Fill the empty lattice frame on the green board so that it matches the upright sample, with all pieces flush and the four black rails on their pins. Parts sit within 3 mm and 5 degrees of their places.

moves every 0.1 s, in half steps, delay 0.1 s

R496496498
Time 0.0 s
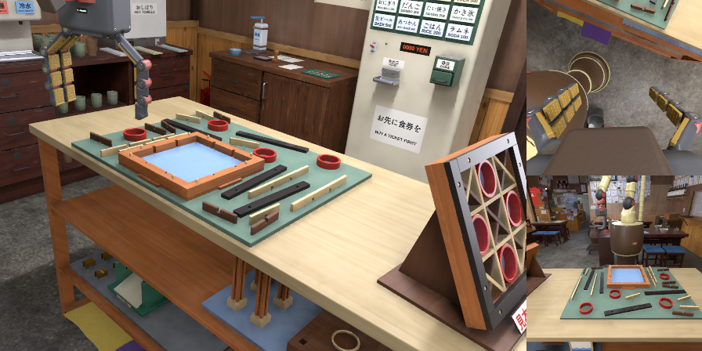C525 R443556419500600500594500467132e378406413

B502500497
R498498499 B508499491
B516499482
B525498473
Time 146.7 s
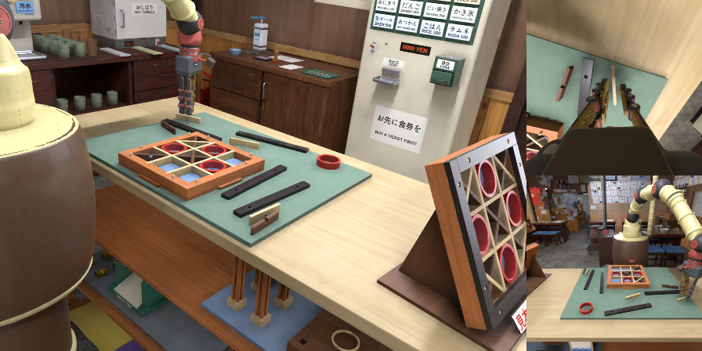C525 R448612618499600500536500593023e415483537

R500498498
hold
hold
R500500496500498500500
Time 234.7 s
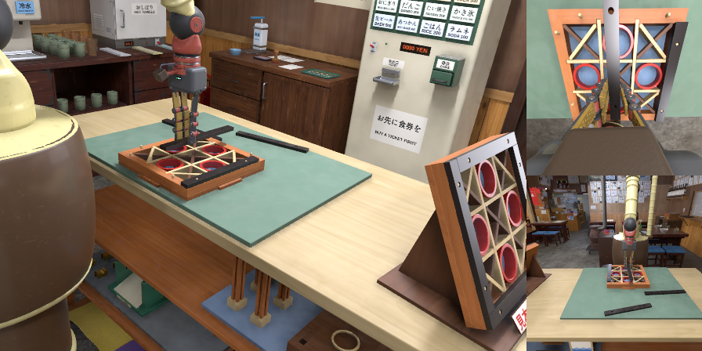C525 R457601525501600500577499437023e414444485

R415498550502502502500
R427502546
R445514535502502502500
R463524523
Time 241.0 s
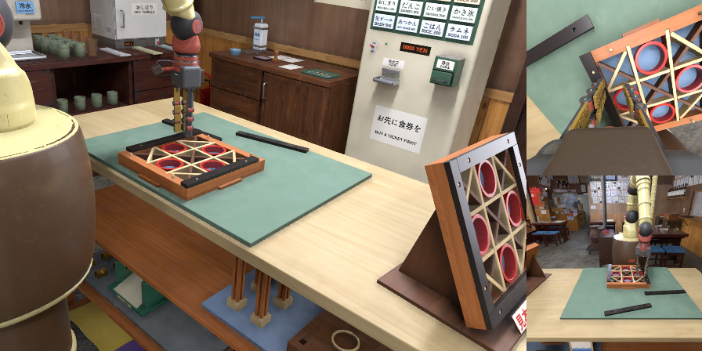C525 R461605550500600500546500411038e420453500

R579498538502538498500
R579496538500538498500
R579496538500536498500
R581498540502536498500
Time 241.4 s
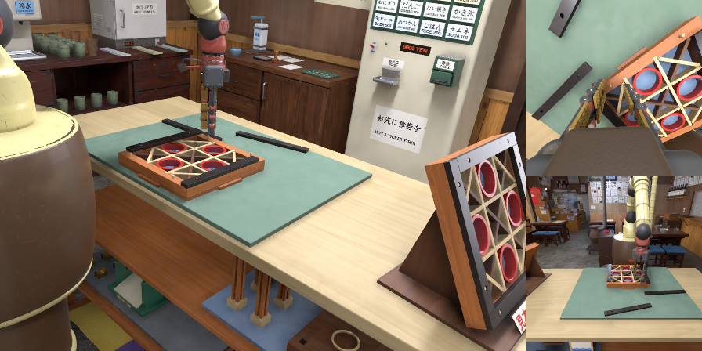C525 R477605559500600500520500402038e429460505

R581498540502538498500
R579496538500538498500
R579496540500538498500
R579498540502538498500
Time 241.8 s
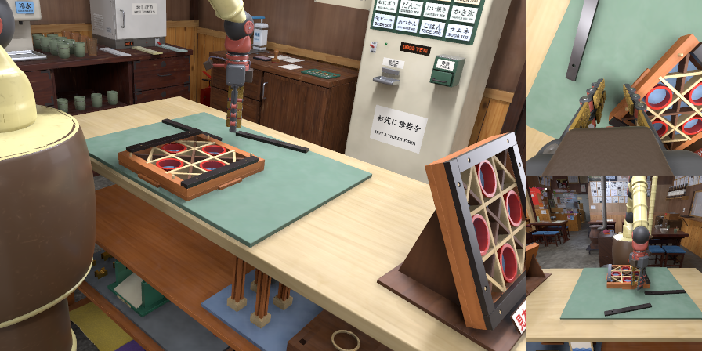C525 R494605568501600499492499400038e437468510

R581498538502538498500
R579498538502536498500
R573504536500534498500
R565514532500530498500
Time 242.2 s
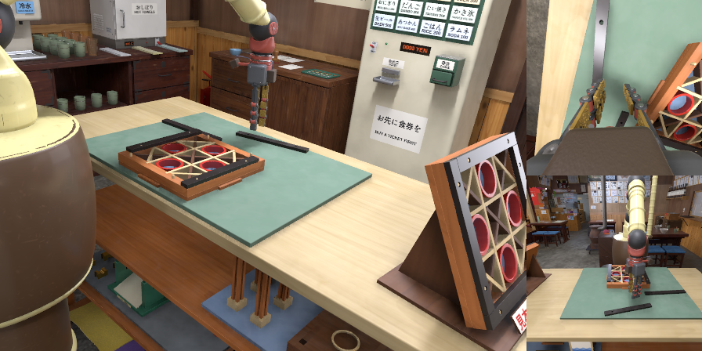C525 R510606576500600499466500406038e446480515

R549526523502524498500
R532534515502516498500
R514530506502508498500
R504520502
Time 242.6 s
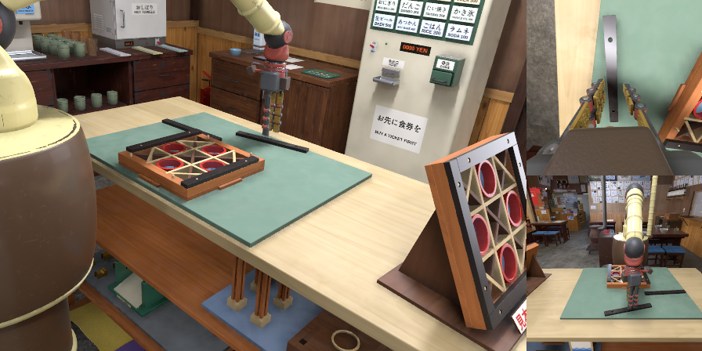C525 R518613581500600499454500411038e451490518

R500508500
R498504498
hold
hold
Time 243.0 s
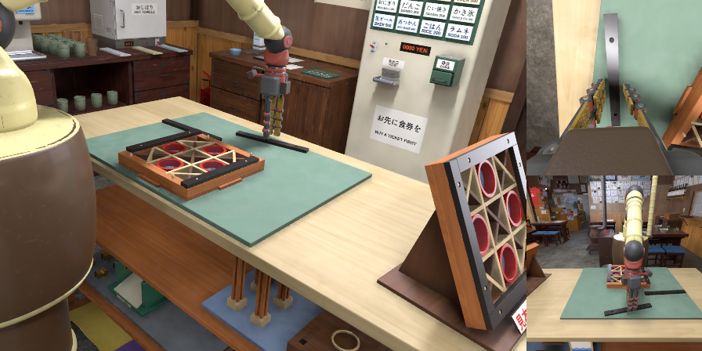C525 R519614581501600500454500411038e452491518

R498496498
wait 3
R498496498
hold
hold
R498500498
R498506500
R498514500
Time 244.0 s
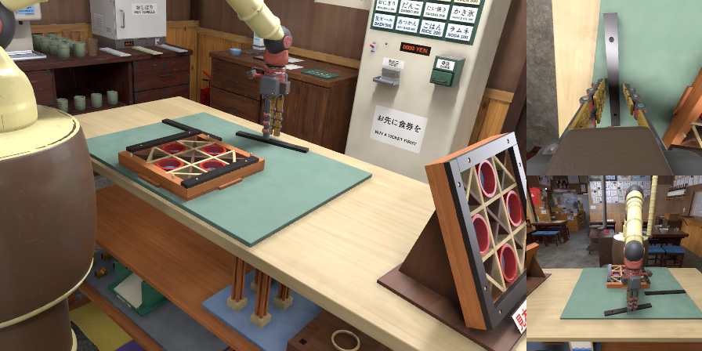C525 R518615581501600500455501411038e452491518

R498516498
R498512496
R500504498
hold
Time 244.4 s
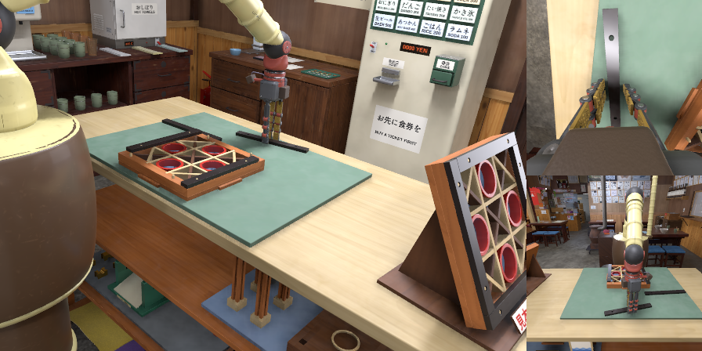C525 R518618581501600500455500411038e452493519

R498498498
R498496498500500500477
hold
hold
hold
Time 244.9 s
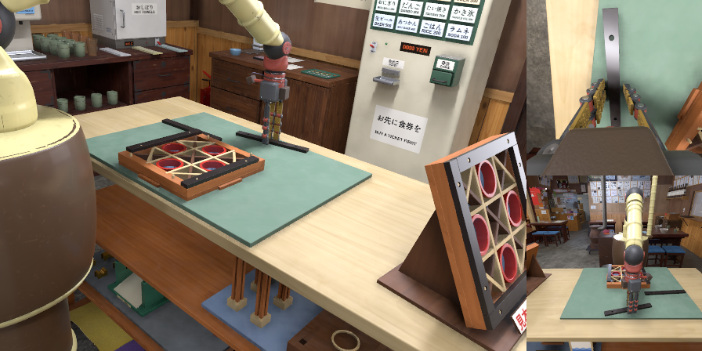C525 R518618581501600500455500411036e452494519

hold
hold
hold
hold
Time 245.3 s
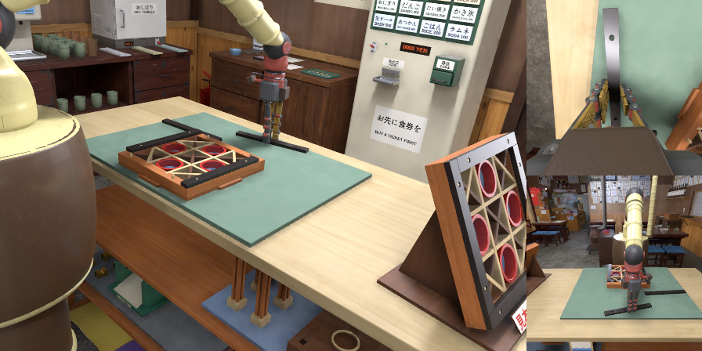C525 R518618581501600500455500411024e452494519

hold
hold
R498486498
R498472496
R496450494
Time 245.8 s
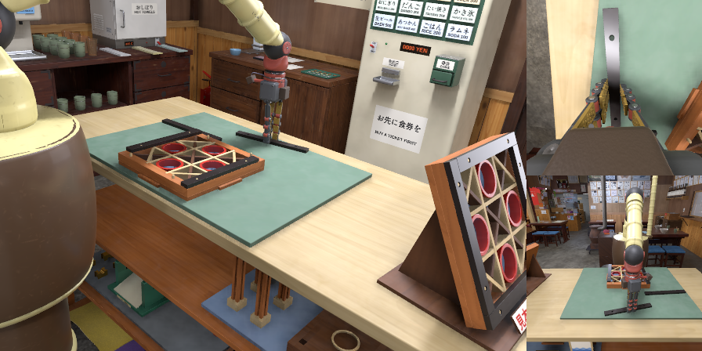C525 R518617581501600500455500411023e452492518

R486438486500502500500
R467440465500506500500
R446456441500512502500
R434476424498514502500
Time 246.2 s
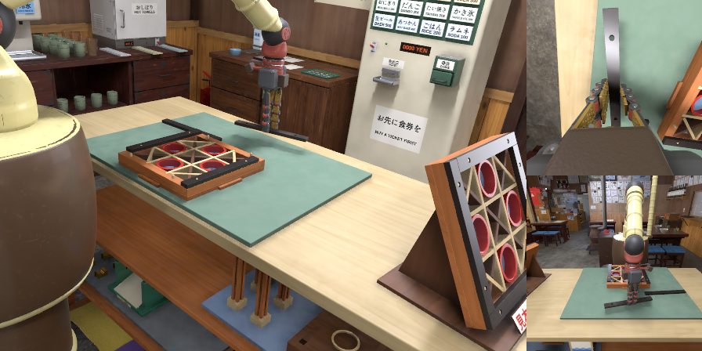C525 R514606576502600500452501412023e447478513

R430488422498516502500
R430496422498516502500
R432498424498514502500
R436496428498512502500
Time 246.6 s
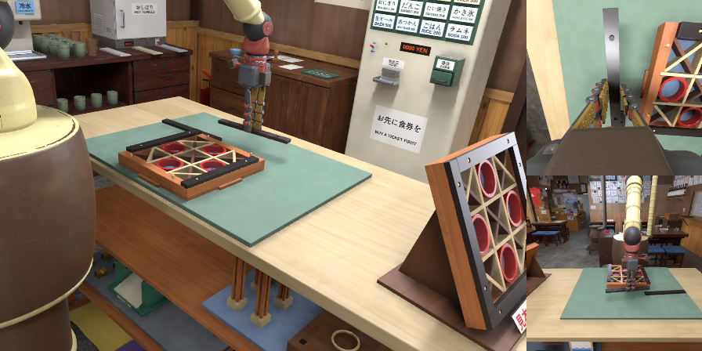C525 R500605560501600500442501418023e439466505

R442498434498512502500
R453498447500510500500
R463500459500508500500
R479504475
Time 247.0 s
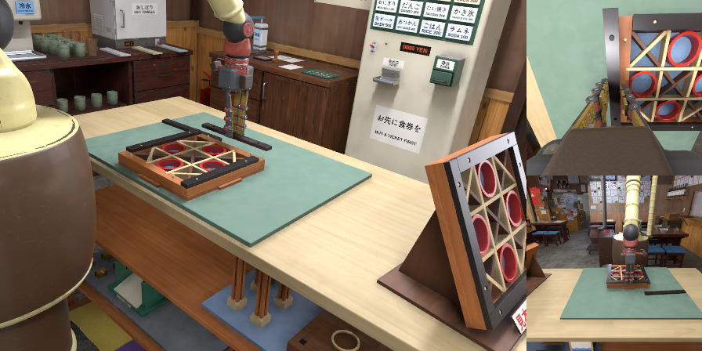C525 R489605548502600500436501423023e434459499

R490508490498502502500
R496508496
hold
hold
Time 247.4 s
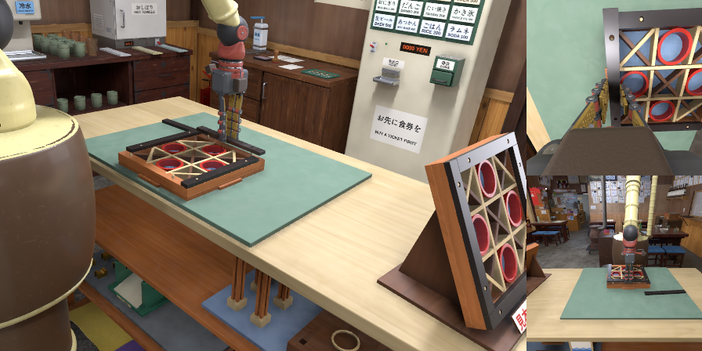C525 R487607546500600499435499424023e434460499

hold
hold
hold
hold
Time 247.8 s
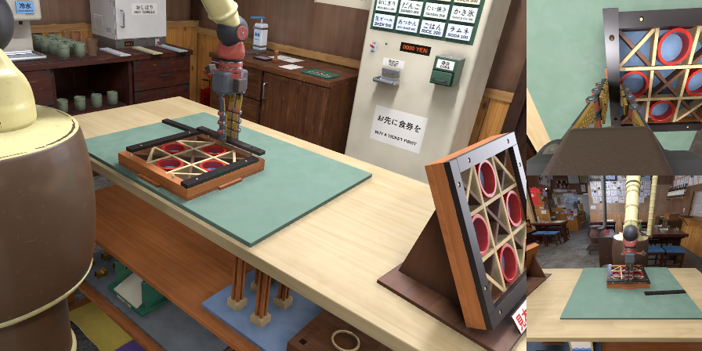C525 R487607546501600499435500424023e434460499

hold
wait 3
R500500498
R500504498
R498506498500500498500
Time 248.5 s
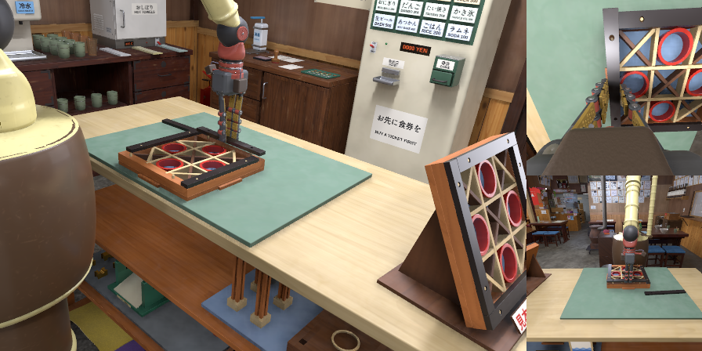C525 R487608546501600499435500424023e434460499

R498504498
R498504498
R500504498
R500506498
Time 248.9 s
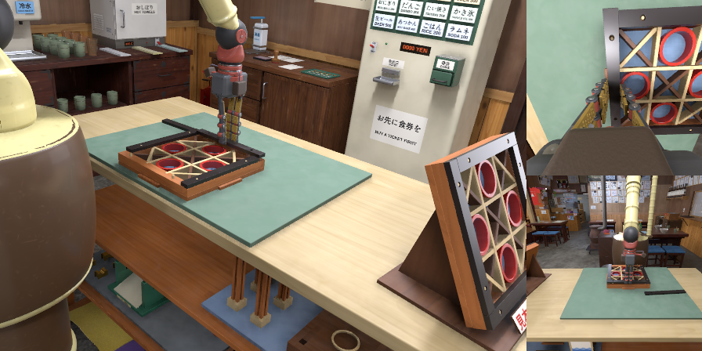C525 R487609546501600499435500424023e434461500

R500506498
R498504498
R498502498
hold
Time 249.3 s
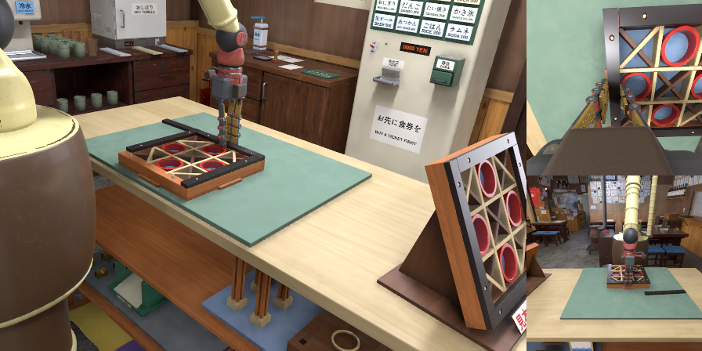C525 R487610546501600499435500424023e435462500

hold
hold
R500498498500500500515
R500498498500500500510
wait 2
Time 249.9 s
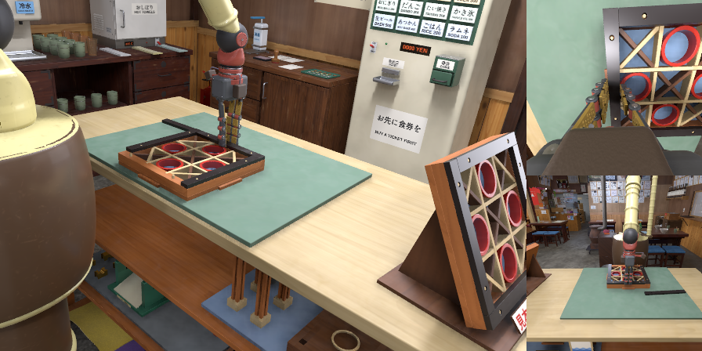C525 R487611546501600499435500424027e435462500

hold
hold
hold
hold
R498486498
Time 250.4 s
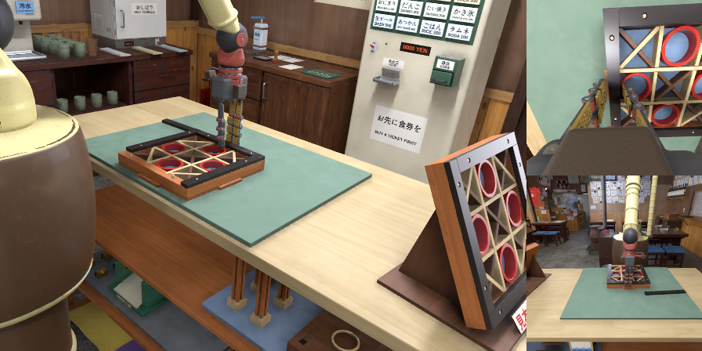C525 R487611546501600499435500424033e435462500

R496476502
R488466516
R475466531500498500505
R460476555
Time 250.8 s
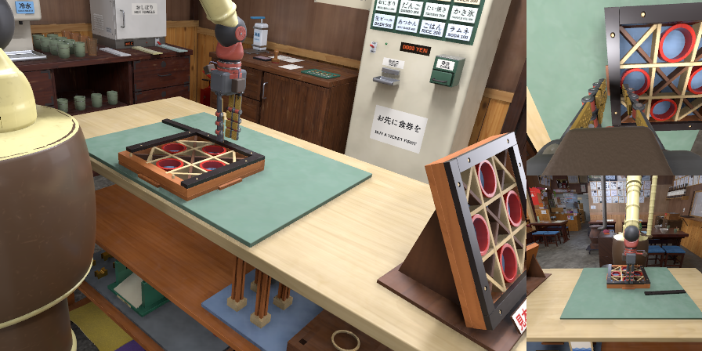C525 R485605549501600500435500424033e432459500

R448490573500496500500
R442498582500496500500
R440498584500496500500
R440496582502496500500
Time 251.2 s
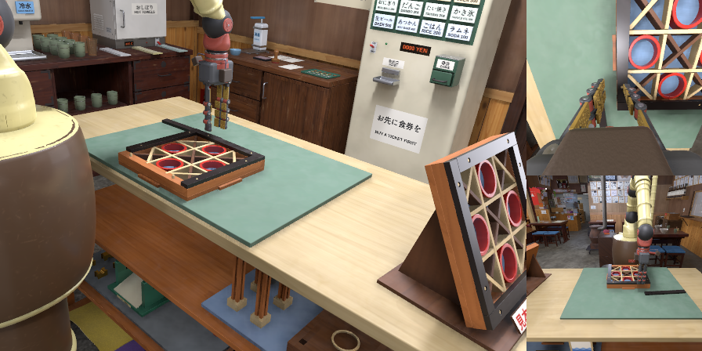C525 R473604566502600499437500422038e426460508

R440498580
R442496580502498502500
R444500581502496502500
R450508573
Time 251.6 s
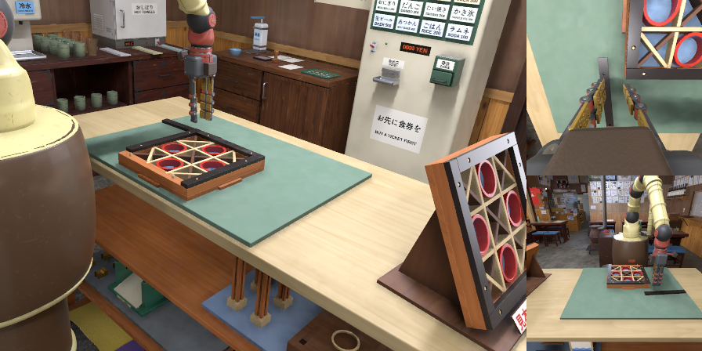C525 R461604583501600499439500421038e420464517

R454520561502496500500
R469530543
R481534526
R492530508
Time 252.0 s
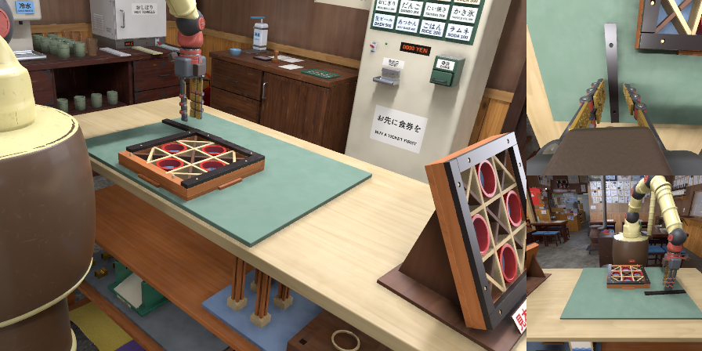C525 R453611593502600499441500419038e417470525

R496520500
R500508498
R500500498
R500498498
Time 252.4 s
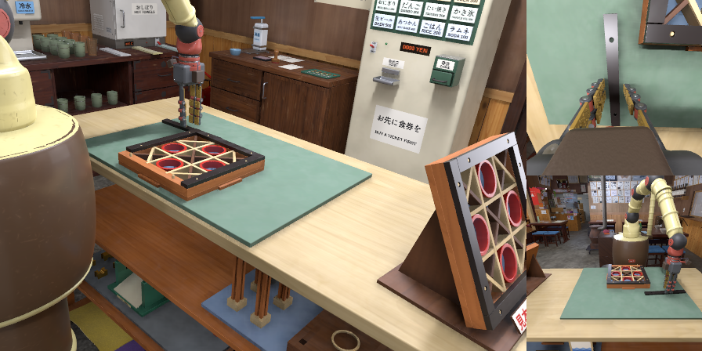C525 R453614594501600500441501419038e417472526

hold
hold
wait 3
R502496496
hold
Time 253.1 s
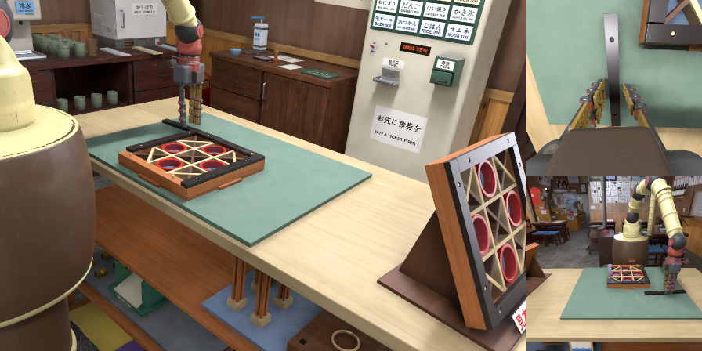C525 R453614594501600500441501419038e418472526

hold
hold
R500502498
R502508498
R502514496
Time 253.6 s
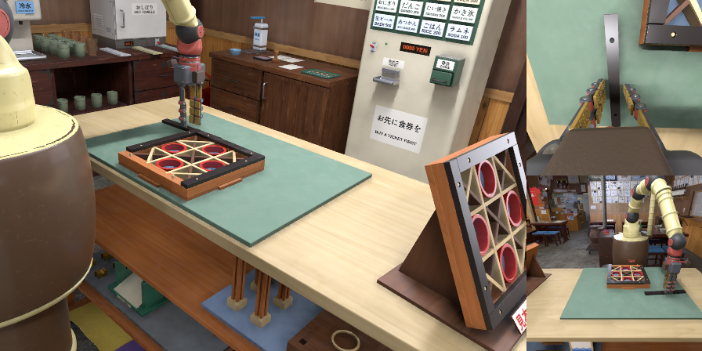C525 R453615594501600500441501419038e418473526

R500514496
R500512496
R500506498
hold
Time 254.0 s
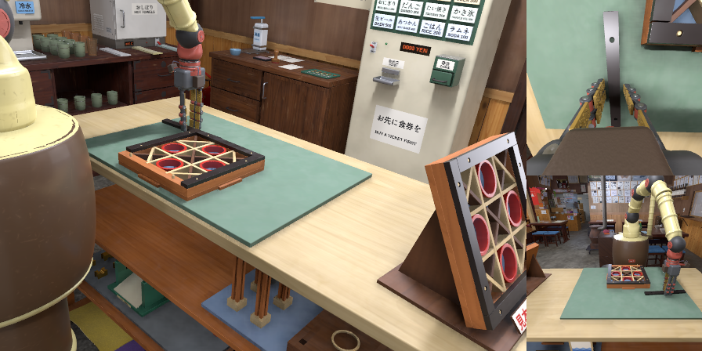C525 R453618594501600500441501419038e419475527

hold
R500496498500500502477
hold
R500496498500500500500
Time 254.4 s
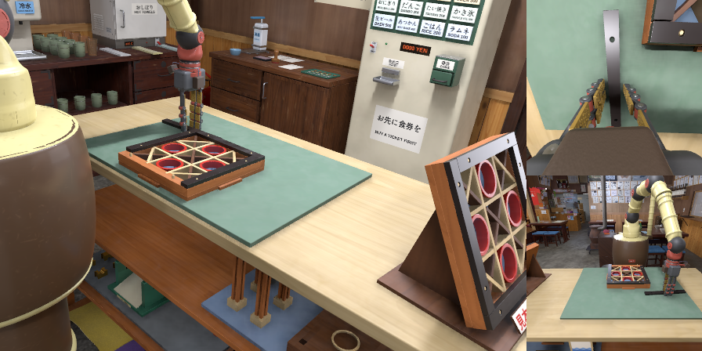C525 R453619594501600500441500419038e419475527

hold
hold
R500496496
hold
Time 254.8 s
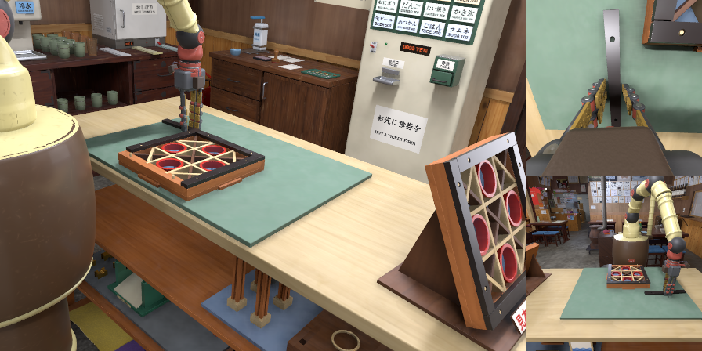C525 R453619594501600500441500419027e419475527

hold
hold
hold
hold
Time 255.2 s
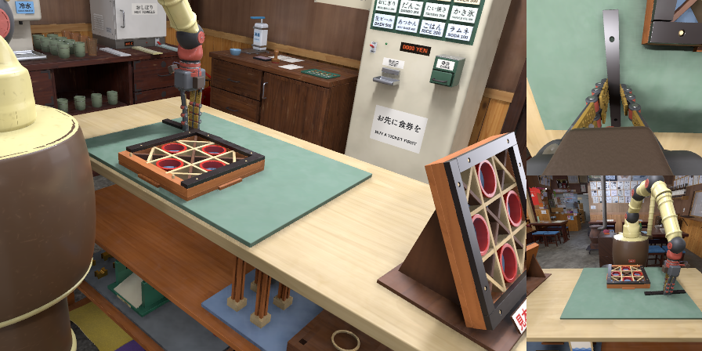C525 R453619594501600500441500419023e419475527

hold
R500484498
R500468496
R500446496
R498434486
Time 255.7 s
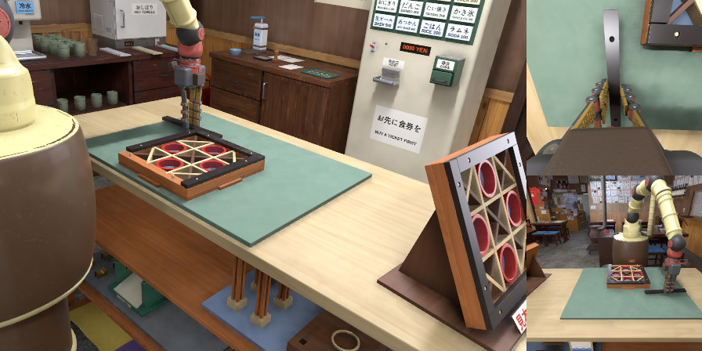C525 R453612593501600500441501419023e418471525

R493442454
R488462418500502500500
R487482398
R487490394498502502500
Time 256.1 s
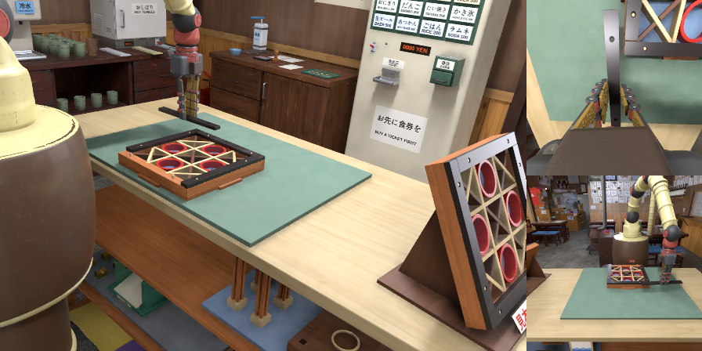C525 R452605580502600501440502420023e415460515

R485498392498504502500
R487498394
R485498392498502500500
R485496392498502500500
